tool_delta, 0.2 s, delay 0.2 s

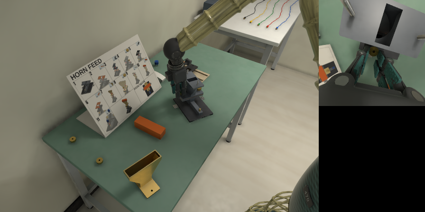R 100 682 788, 16 99 7, 41 -1 -91, 23. Base. Camera 781, 1 70 71, 100 -1 0

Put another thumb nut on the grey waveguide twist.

R500500500500500500515 B500500500
